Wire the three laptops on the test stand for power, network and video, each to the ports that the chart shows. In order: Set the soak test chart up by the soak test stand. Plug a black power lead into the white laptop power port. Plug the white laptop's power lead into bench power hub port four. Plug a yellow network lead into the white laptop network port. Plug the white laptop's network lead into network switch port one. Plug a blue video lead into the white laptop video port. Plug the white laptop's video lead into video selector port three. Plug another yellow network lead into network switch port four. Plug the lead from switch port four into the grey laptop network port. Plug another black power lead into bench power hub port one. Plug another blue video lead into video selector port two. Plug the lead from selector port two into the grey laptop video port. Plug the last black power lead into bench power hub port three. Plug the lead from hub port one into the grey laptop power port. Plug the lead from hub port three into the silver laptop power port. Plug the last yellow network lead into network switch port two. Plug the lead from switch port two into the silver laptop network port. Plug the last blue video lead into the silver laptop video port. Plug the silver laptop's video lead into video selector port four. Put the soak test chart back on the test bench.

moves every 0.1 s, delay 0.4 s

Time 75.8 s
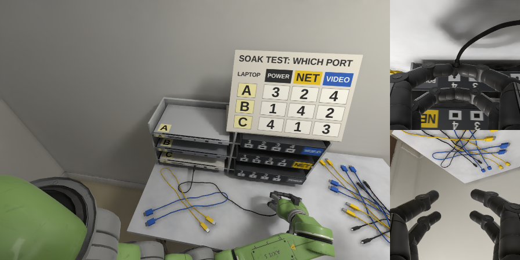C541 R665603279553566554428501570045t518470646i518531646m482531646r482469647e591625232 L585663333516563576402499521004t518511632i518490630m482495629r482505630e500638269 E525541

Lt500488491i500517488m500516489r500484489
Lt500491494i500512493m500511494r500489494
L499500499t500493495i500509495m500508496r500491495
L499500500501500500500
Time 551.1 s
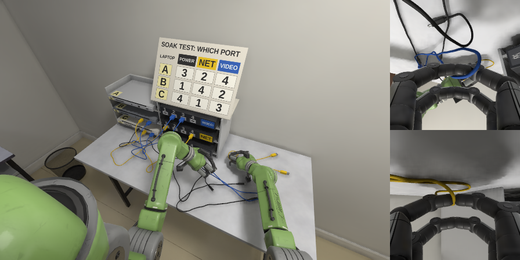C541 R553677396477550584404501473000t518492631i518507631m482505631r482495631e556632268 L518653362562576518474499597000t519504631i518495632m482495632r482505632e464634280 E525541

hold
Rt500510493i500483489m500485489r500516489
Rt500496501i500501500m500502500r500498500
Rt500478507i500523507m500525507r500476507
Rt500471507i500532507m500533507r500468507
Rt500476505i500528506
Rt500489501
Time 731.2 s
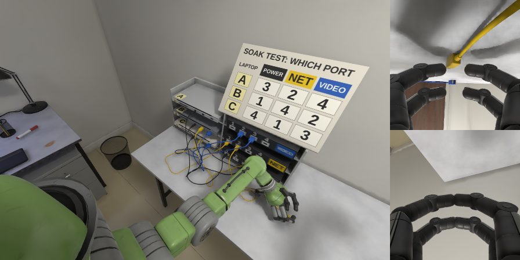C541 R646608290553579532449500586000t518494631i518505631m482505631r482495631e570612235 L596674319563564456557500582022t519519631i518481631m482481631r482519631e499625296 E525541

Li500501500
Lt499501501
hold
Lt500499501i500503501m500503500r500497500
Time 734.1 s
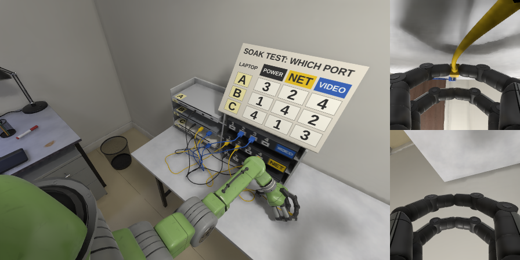C541 R646608290553579532449500586000t518494631i518505631m482505631r482495631e570612236 L597672319565561455557499582007t519511630i518488630m482495629r482505630e499625296 E525541

Rt500513490i500480485m500480485r500521484 L494494494t500494497i500511494
Rt500515488i500477481m500477481r500524481 L490489490t500493497i500512494m500510495r500489494
Rm500477482 L484481483
R498499498 L478474476500499500500t500492496i500514492m500512493r500487492
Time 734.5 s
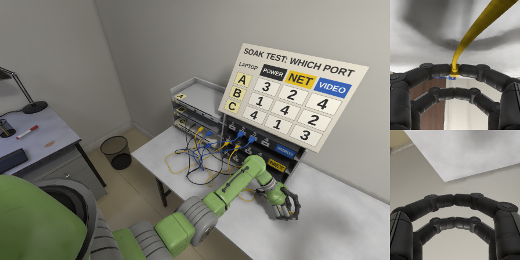C541 R646608290553579532449500586000t518494631i518505631m482505631r482495631e570612236 L597672319565561455557500582007t519511630i518488630m482494630r482506630e499625296 E525541

R500498496t500515488e505503502 L474469477501496499500t500490494i500517489m500514490r500485489
R503497493499499500500e508503503 L472468484502492498500t500489493i500519488m500516489r500483488e484506486
R508496490499498501500e512501502 L472469496504486498500t500487492i500521486m500518487r500481486e468510473
R512495487499497502500e515498501 L473470506507479497500t499486491i500523484m500520485r500479484e465510470
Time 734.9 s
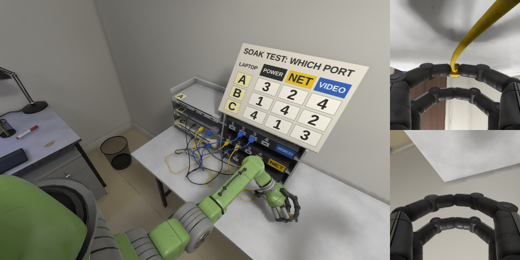C541 R646608290553579532449500586000t518494630i518505631m482505630r482495631e570612235 L593667315565561455557499582007t519511630i518488630m482494630r482505630e494628291 E525541

R513493484499497502500 L473471511508476497500t499485490i500524483m500521484r500478483e467507470
R514493483498497502500e516492499 L474471514509475497500
R514493483498497502500e517492499 L473471516509473498500e484502485
R515494484498498503500e516492498 L472472517509473500500
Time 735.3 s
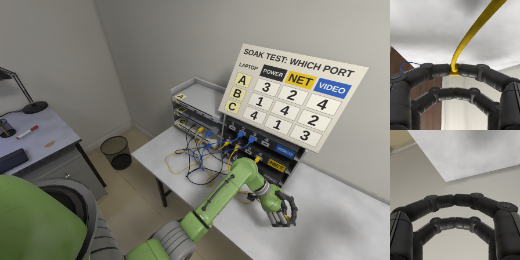C541 R648608288552579532447500585000t518494630i518505631m482505630r482495631e573613236 L583654309571562467546495589006t519510630i518488630m482495629r482505630e482633280 E525541

R515494484498498503500 L471472518510473500500
R515494484498497502500 L470472518510472501500
R514494484498497502500 L470471518510472502500
R514493484499497502500 L471471518509472503500
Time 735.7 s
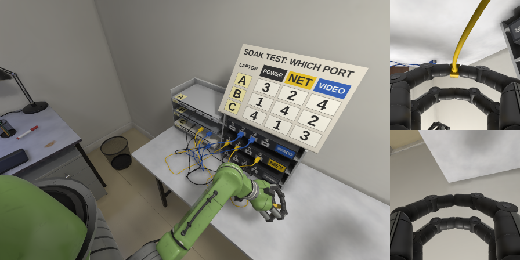C541 R654605281547582532443500582000t518494630i518505631m482505630r482495631e580610236 L572642316579562503511482598006t517510630i518488630m482495629r482505630e469636268 E525541

R515493484499497502500 L471472519509472504500
R515494484498497502500 L472473519509472506500
R514495485498498501500 L473473518508474506500
R512495486498498501500 L475475516506476506500
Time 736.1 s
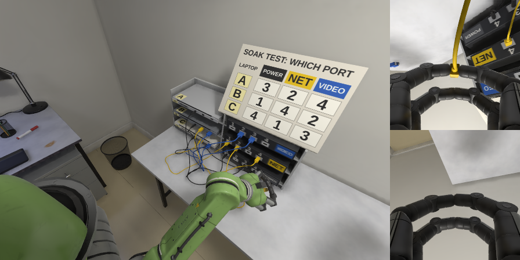C541 R660604275543584532440500580000t518494630i518505631m482505630r482495631e586605234 L561632324571560537477470593006t517510630i518488630m482495629r482505630e462635262 E525541

R508495488499498501500 L479481512505481505500
R505495491499499501500 L486487507503487503500
L492494504502493502500
Lt501489493i500520487m500517489r500483488e502495501
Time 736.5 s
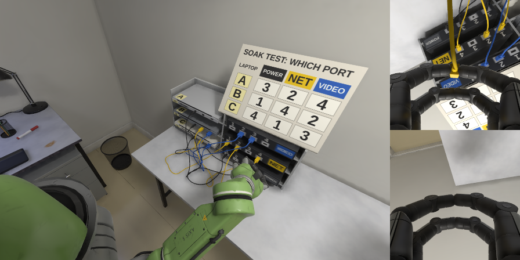C541 R667601269538587532437500577000t518494630i518505631m482505630r482495631e591600232 L549620333546557568447457573006t517510630i518488630m482495629r482505630e466633263 E525541

L498499500500499500500t501493496i500514491m500512493r500488493
Lt501494497i500512492m500510494r500490494
R499499499
Lm500510494
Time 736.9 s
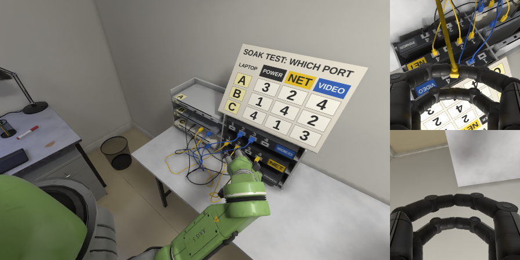C541 R671600265536588531435500576000t518494630i518505631m482505630r482495631e594597231 L540613338525555580434450555006t517510630i518488630m482495629r482505630e470630265 E525541

hold
L498500499
hold
hold
